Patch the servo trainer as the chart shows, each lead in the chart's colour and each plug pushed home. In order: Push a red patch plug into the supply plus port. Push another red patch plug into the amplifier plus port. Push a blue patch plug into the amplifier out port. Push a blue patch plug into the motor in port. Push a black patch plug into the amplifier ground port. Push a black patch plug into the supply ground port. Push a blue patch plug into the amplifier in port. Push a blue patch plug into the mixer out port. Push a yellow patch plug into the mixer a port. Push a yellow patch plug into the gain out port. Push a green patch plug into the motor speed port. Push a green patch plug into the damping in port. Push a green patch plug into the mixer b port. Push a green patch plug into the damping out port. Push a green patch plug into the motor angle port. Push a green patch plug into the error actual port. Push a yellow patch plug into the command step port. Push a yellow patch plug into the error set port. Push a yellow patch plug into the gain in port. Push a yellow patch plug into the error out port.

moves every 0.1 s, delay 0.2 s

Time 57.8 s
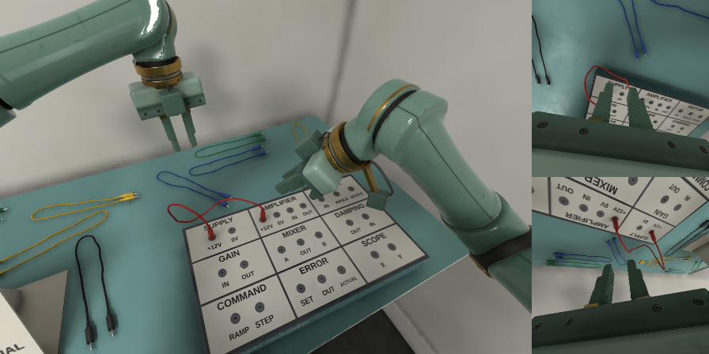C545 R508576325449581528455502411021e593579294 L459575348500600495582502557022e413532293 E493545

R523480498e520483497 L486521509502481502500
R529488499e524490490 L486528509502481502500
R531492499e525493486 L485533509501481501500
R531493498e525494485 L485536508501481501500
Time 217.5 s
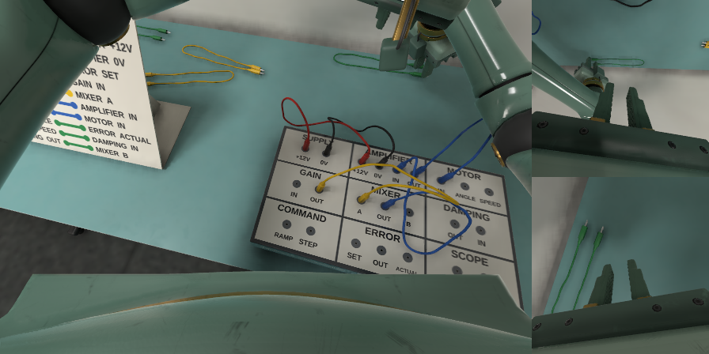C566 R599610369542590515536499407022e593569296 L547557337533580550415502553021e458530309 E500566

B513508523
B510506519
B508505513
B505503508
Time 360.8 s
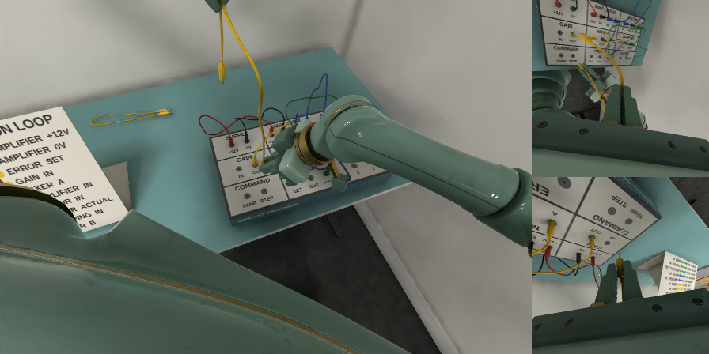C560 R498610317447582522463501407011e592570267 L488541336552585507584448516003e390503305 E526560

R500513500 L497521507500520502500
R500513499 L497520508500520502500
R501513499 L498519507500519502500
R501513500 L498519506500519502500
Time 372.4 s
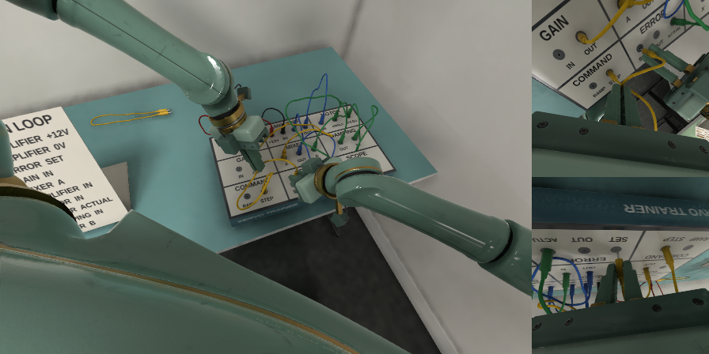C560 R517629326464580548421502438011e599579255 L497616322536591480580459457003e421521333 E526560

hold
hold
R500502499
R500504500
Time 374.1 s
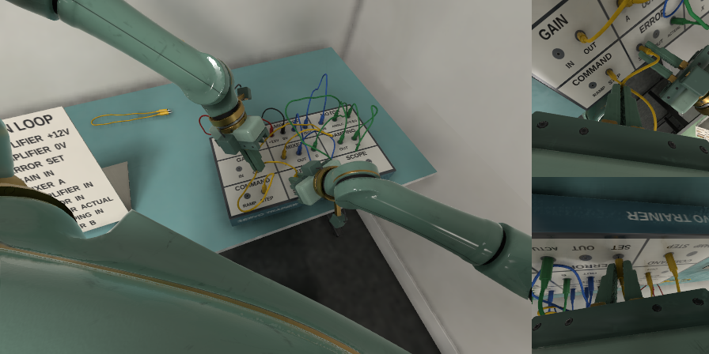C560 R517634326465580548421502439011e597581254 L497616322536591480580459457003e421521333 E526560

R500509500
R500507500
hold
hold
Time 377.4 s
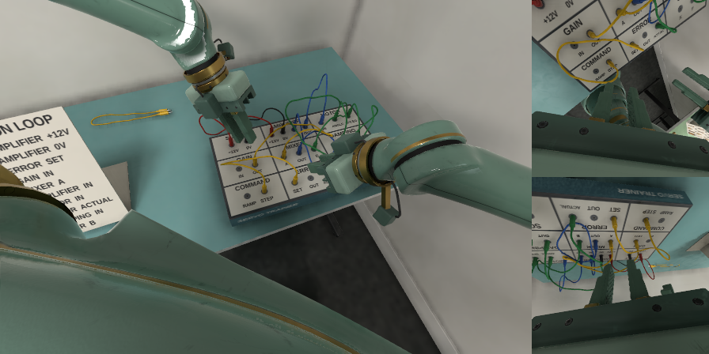C560 R524592316465582546422501438021e612556257 L493591326536592481584460464022e409510324 E526560

R499468497496499498500 L512488496498494502500
R499477497496499498500 L509491497499496501500
R499487498 L505495498
L502498499500499500500
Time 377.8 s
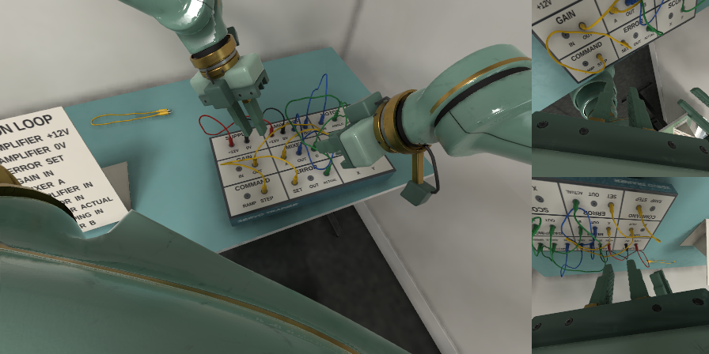C560 R524580314466584542423500437021e611544260 L498586324535592482588462473022e413504324 E526560

L500499499
hold
hold
B503504500
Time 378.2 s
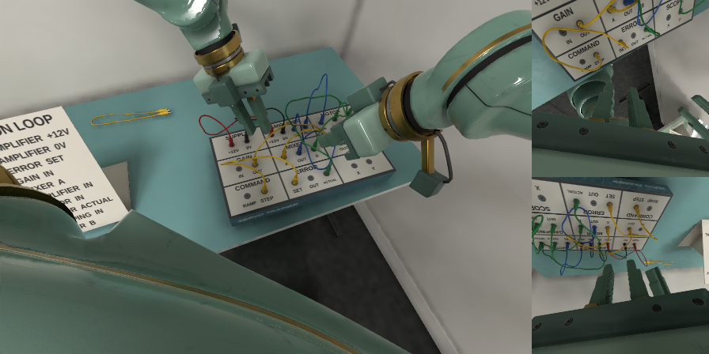C560 R524577314466585540423500437021e611542260 L499585324535592482589462474022e414504324 E526560

B508512500
B513521500
B518528500
B521533500
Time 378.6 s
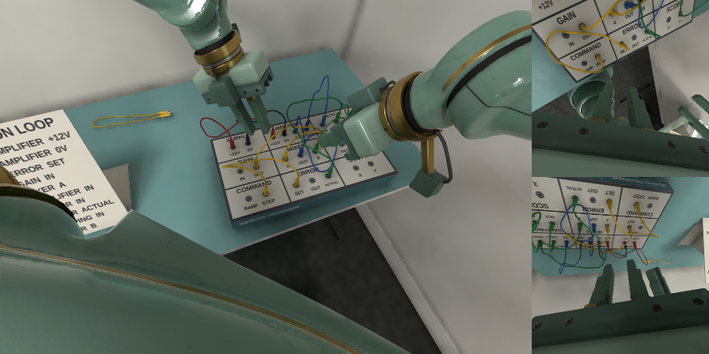C560 R524577314466585541423500437021e611542261 L498585324535592483589462474022e413504325 E526560

L500500500 B523536500
B523536500
B522534500
B520530500
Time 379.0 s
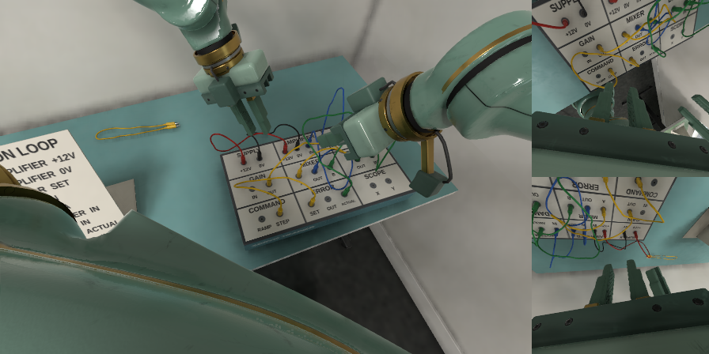C560 R524578314466585540423500437021e611542260 L499585324535592482589462474022e414504324 E526560

B516524500
B510516500
B504507500
R501499497
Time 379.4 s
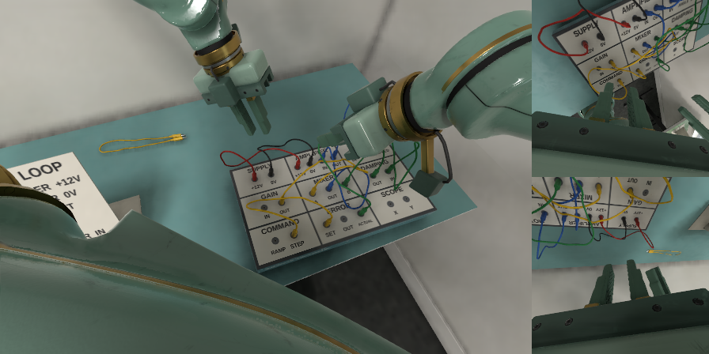C560 R524578314467585540423500437021e612542259 L499585323535592482589461474022e414504323 E526560

hold
hold
hold
hold
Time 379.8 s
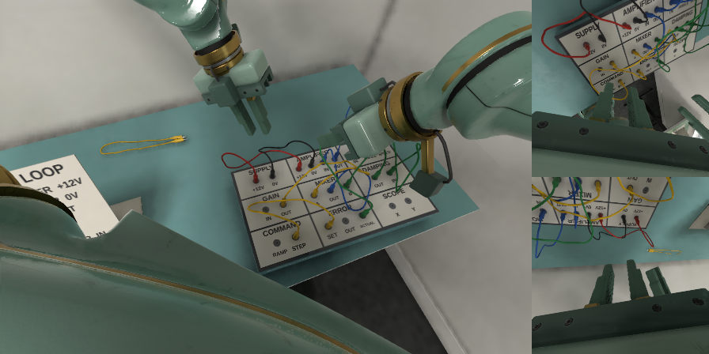C560 R524578314466585540423500437021e611542260 L498585324535592482589462474022e414504324 E526560

hold
R497500500500501500500 L493498503500496501500
R494501502500502500500 L483498507500490502500
R491501503501502500500 L474497511500486503500
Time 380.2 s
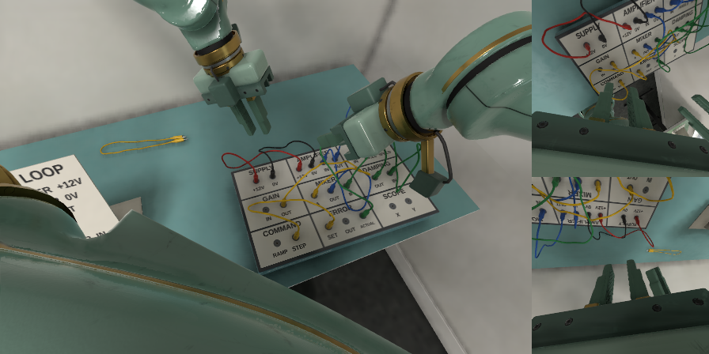C560 R523578314467585540422499437021e611542261 L497585324535592483589462476022e413503324 E526560

R489501503501503500500 L469497513500483504500
R490501503501504500500 L467497513499482504500
R490501503501504500500 L466497512499482504500
R490501503501503500500 L465498512499482505500
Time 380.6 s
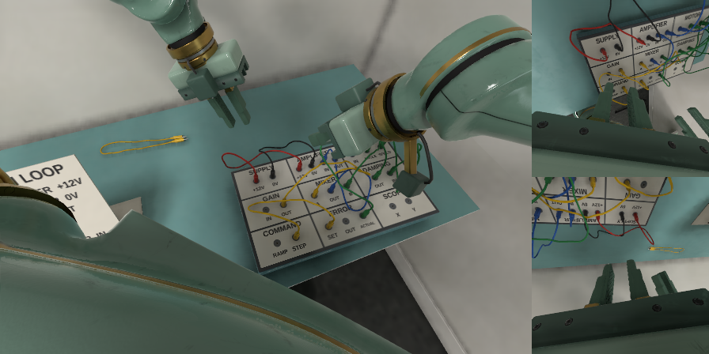C560 R520578316468585543420500440021e608542264 L486584330534594491594466498022e402504317 E526560

R490501504501503501500 L465498512498481505500
R490501504500503501500 L466499513498481504500
R489501503500503500500 L466499514498481504500e481504481
R489501502501504500500 L465500514498481504500
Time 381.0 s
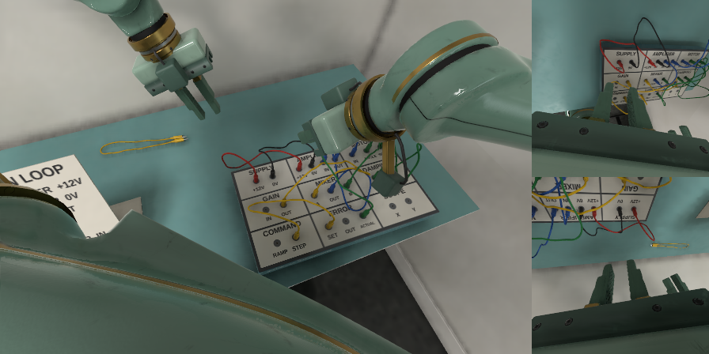C560 R515579318470584545417500444021e604542268 L471583335530595497593471524022e391507308 E526560

R490502502501504500500 L464502514498481504500
R490502502501503500500 L463505513497482504500
R489502503501503500500 L462507513497482504500
R489502503501504500500 L463510512497481504500
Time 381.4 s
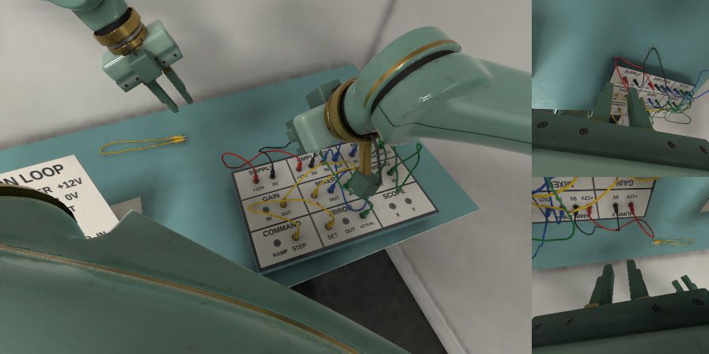C560 R511580319472584547414500449021e599542271 L457584341526596501584477549022e384510301 E526560

R489502502501504500500 L464512512497481504500
R489502502501503500500 L465514512496481504500e501492495
R489502503501503500500 L466516513496481503500e501494497
R489502503501503501500 L465519513496481502500
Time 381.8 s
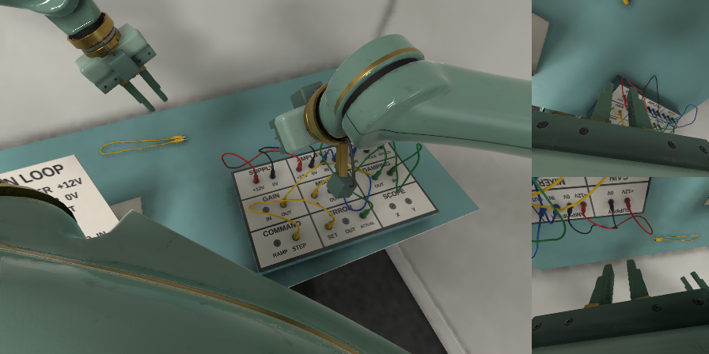C560 R507581320475583550412501453021e594541274 L442589347521598502569483571022e382508297 E526560

R489502502501504501500 L464522513497482502500
R489502502501504500500 L465525512497482502500
R489501503500503500500 L466526511496482502500
R490502503500503500500 L465528511496481501500
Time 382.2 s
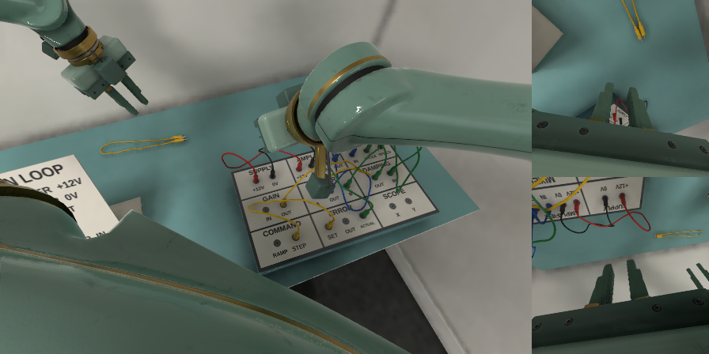C560 R501582322477582552409501458021e589541277 L426600353518598502545490589022e381510297 E526560

R490502503501503500500 L464529512496481501500
R489501502501503500500 L465530512496482500500
R489501503501504500500 L466531511496482500500
R490501503501504500500 L468532510497482500500
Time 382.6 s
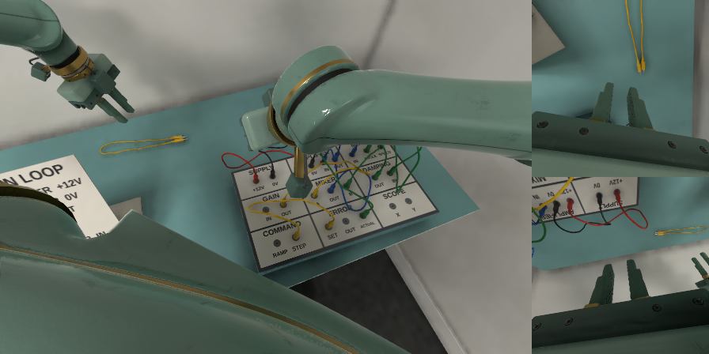C560 R498583323479582553407501462021e584541280 L413611358518598501523495597022e380518299 E526560

R491501503501503500500 L469532509497481500500
R491501503501503500500 L473531509497483500500
R491501502501503500500 L479529508497485500500
R493501502 L487526505498488500500
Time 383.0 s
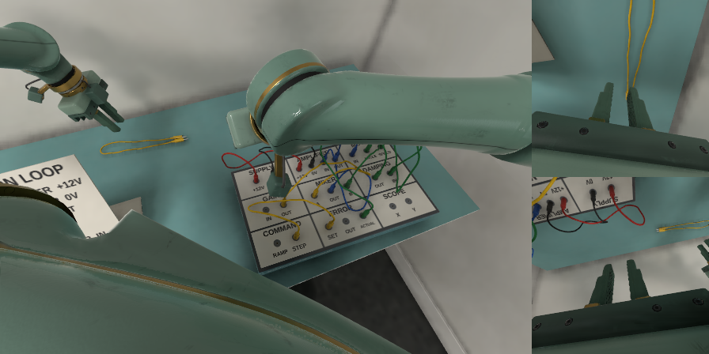C560 R493583325482581555406502467021e578541282 L400624362518598500497501600022e378531300 E526560

R496501501500501500500 L493521503499492500500
L498511502500496500500
hold
hold
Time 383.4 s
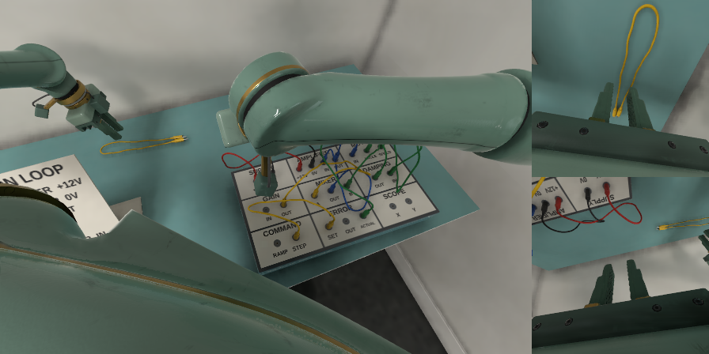C560 R492584326483581556405502469021e575541283 L396633364519598500484504599022e378542300 E526560

L500500499
L501502499
L502510500
L504519501
L504529501500501500500
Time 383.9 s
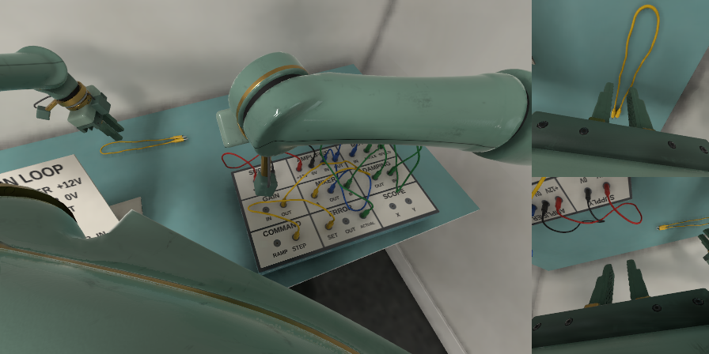C560 R492584326483581556405502469021e575541283 L396634363519598500484503599022e378543300 E526560

L503533502
L501529501
L501521501501500500500
L500514501
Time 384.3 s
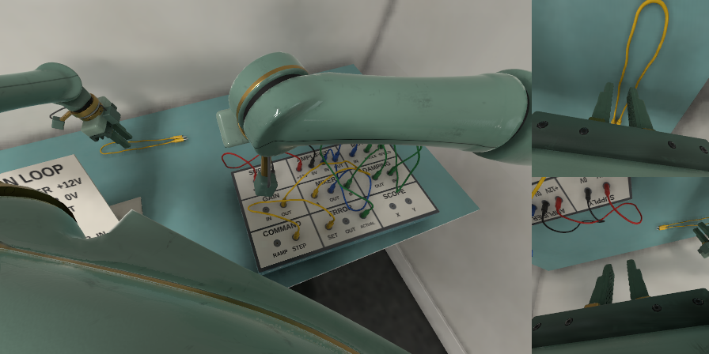C560 R492584326483581556405502469021e576541282 L397648364519598499485504599022e381557300 E526560

L500510500
L500505499
hold
L500502499
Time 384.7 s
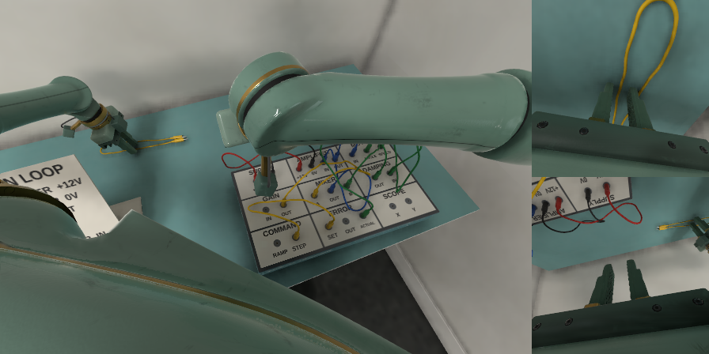C560 R492584326483581556405502469021e575541283 L397652364519598500485503599022e383561300 E526560

hold
L500502499500500500478
hold
hold
hold
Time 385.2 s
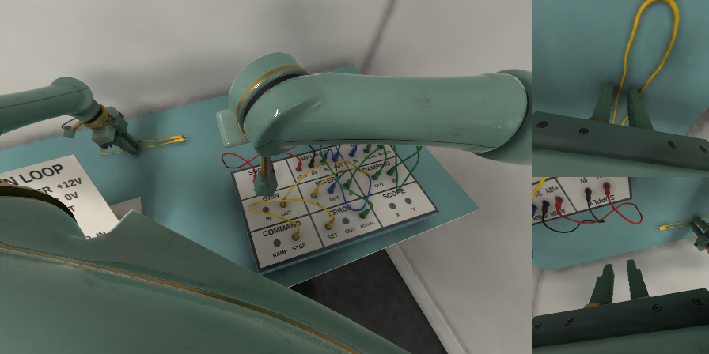C560 R492584326483581556405502469021e575541283 L397652364519598500485503599004e383561300 E526560

hold
hold
R499500500500500500519 L503488499499498500500
R498500500 L506473498498496501500
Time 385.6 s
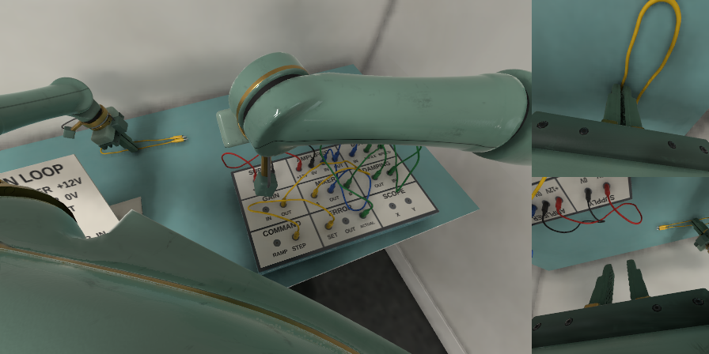C560 R492584326483581556405502469021e575541283 L397652364519598500485503599003e383561300 E526560

R498499499 L510457497497493501500
R499498498 L515449495496490501500
R499499498 L519447494495487501500
R498500498 L521448493494485501500
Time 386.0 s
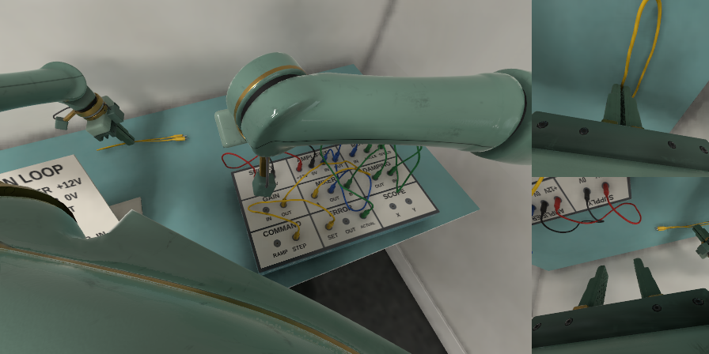C560 R491584326483581556405502469040e575541283 L402634363517599498473506596003e379546300 E526560

R498500498 L522447492493484501500
R498500498 L523446492493483501500
R498499498500501501500 L523447492493482501500
R497499498 L522449492492482500500e506465500
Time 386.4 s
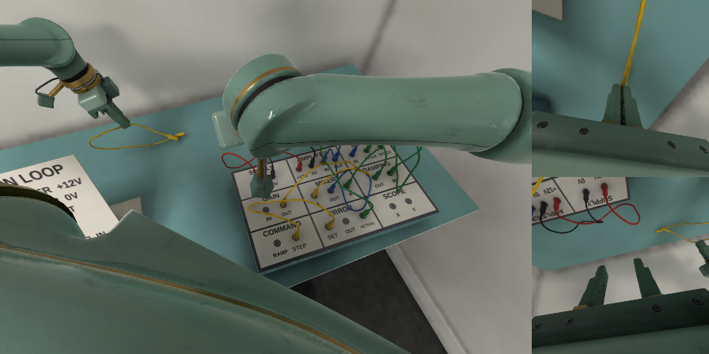C560 R490584325483581556405502469040e574540283 L410615360516599495454512588003e379529300 E526560

R497500499 L522451493492482499500
R498500499 L522453495492482499500
R498500499 L524455495492481498500
R498500498 L525458495493481498500
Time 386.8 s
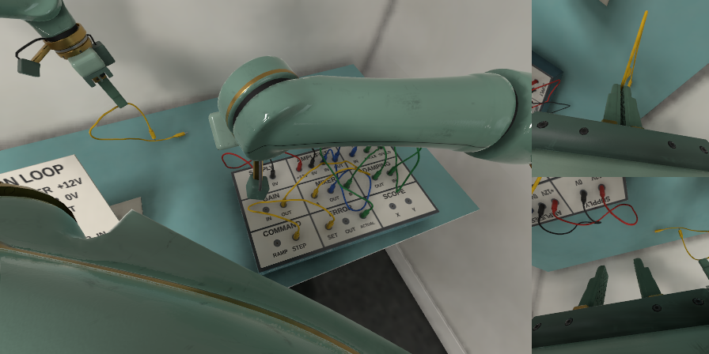C560 R489584325483581556405501470040e573541283 L419595358518598489432520571003e382515300 E526560

R498500499 L526459495493482498500
R497499499 L527461494493482497500e511477499
L528461495493482496500e505489498
R498499499 L527461496494482496500e500498498
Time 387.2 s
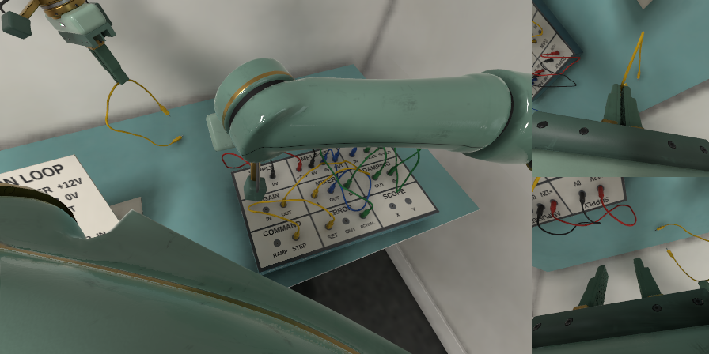C560 R488584325483581556405501470040e572541283 L429578356524596485417528548003e387503300 E526560

R498499498 L526462496494482496500e499499498
R497499498 L525463495494482496500e499498497
R497500498 L525463493494482495500e496505498
R498499499 L526464492495482495500e492516501
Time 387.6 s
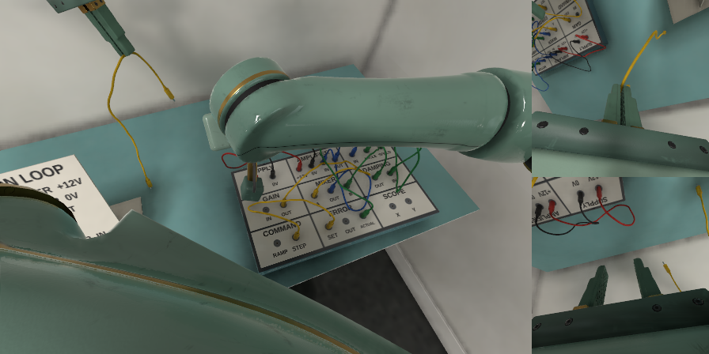C560 R487584324483581556405501470040e571540284 L440563354533593484409536522003e387501299 E526560

R498499499 L526466493495482495500e492523506
R498499499 L527467494495481495500e495523509
R498500499 L528468495496481494500e499516509
R497500499 L529468496496481494500e502506507
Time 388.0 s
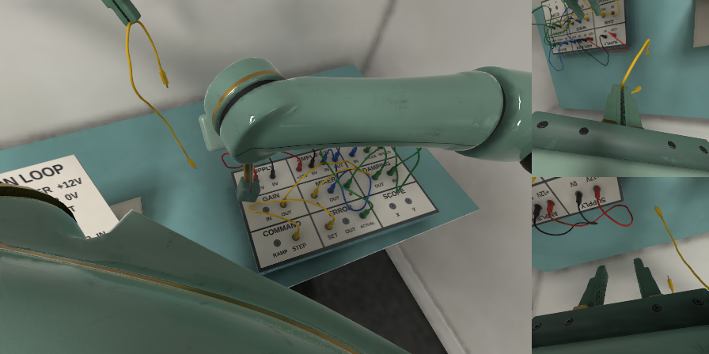C560 R486584324483581556405501470040e571540284 L451548351543590488410542495003e385508301 E526560

R497499498 L528468496497482493500
R498499498 L528469495497482493500
R498499498 L529470495498481493500
R498500499 L530471495498481493500
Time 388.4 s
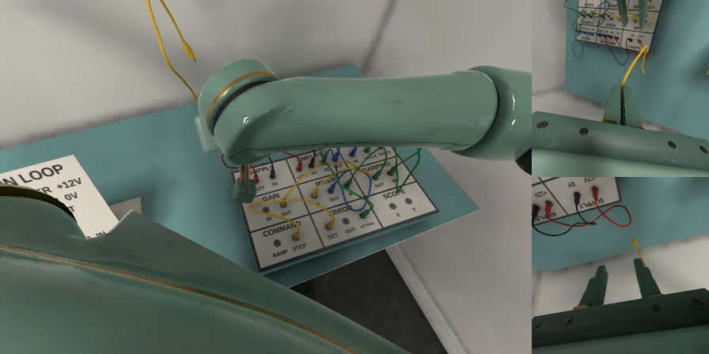C560 R485584323483581556405501470040e570540284 L463535349552585497418549469003e386506302 E526560

R498500499 L530474496499482493500
R498500499 L530476496499482493500
R498499498 L528479496499483494500e508482495
L525482495500485494500
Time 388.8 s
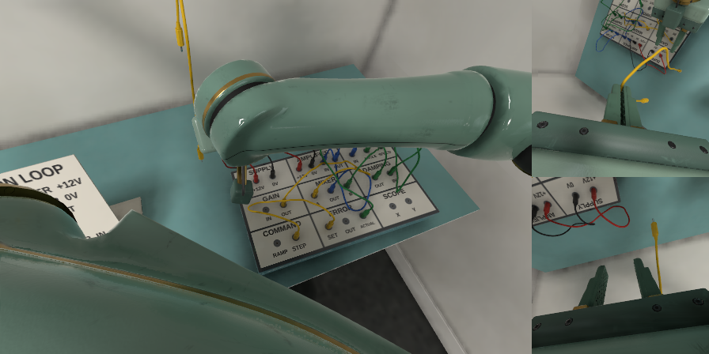C560 R484584323483581556405501470040e569540284 L476524347559580510435554448003e390497299 E526560

R499499499 L519486496500488495500
R499500499 L513490497501491497500
L507494499
L502498499500499499500
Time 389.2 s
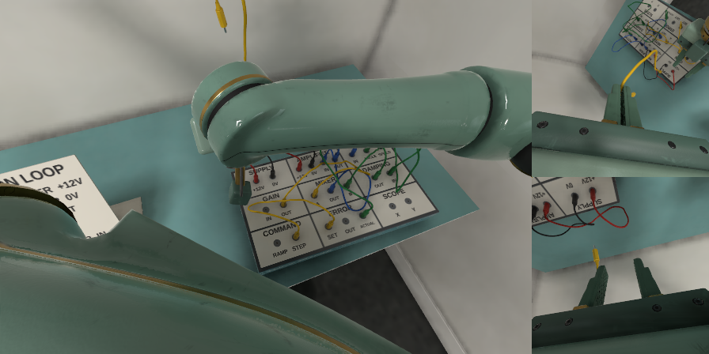C560 R484584323483581556405501470040e568540284 L484518346561577521449558437003e393491297 E526560

L500499500
hold
hold
hold
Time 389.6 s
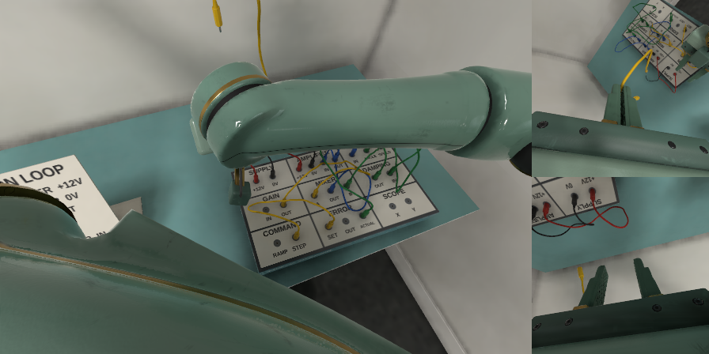C560 R484584323483581556405501470040e568540284 L485518346561576521450558436003e393491297 E526560

B498498500
B491491500
B483482500
B475473500
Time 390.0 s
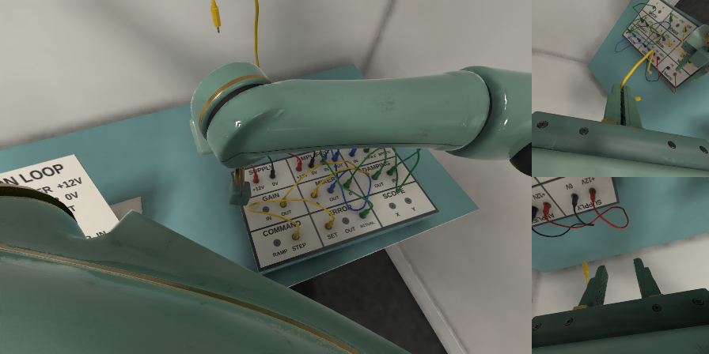C560 R484584323483581556405501470040e568540283 L485518346562576521450558436003e394491296 E526560

B469468501
B466465501
B467466500
B471470500
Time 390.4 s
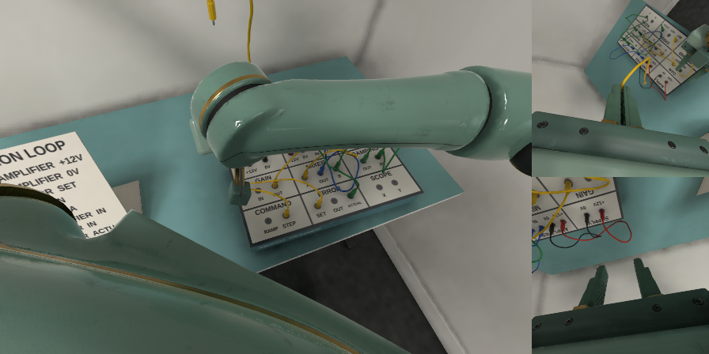C560 R484584323483581556405501470040e568540284 L485518346561576521450558436003e393491297 E526560

B478477500
B486486500
hold
hold
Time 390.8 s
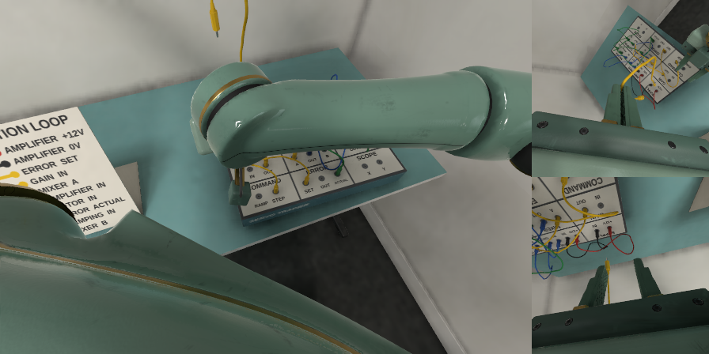C560 R483584323483581556405501470040e568540285 L485517346561576521450558436003e393491298 E526560

hold
hold
hold
hold
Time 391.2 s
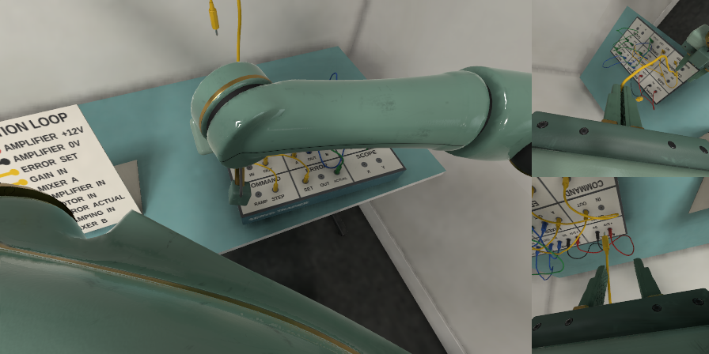C560 R484584323483581556405501470040e568540284 L485518346561576521450558436003e393491297 E526560

hold
hold
hold
hold
